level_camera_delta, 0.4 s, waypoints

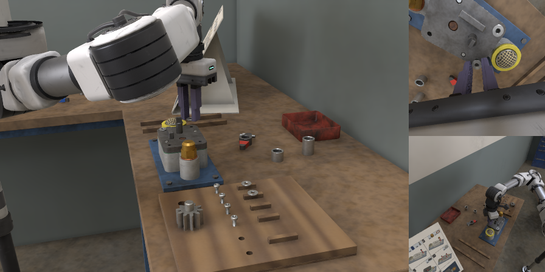R -40 290 886, 0 100 0, -85 0 53, 17. Base. Camera 383, -1 36 93, 100 3 0

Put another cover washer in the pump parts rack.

R520465454500513500496 B500500500
